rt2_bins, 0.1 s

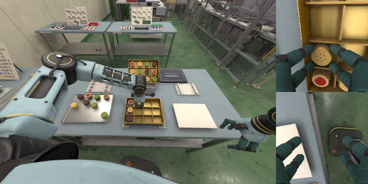R 346 -363 972, 0 0 -100, -100 -8 0, 70, tips 19 -43 131, 19 43 131, -19 43 131, -19 -43 131. L 472 101 893, 17 4 -98, -96 -23 -18, 27, tips 19 21 131, 19 -21 130, -19 -21 130, -19 22 130. Base. Head 15 50. Camera 127 18 1428, 62 17 -77, 26 -97 0

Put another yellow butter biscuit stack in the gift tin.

0 128 128 128 128 128 128 97 128 128 128 128 128 128 128 128 128 128 128 128 128 128 129 128 128 128 184 128 129 127 128 127 128 128 128 128 128 128 128 128 128 128 128 128
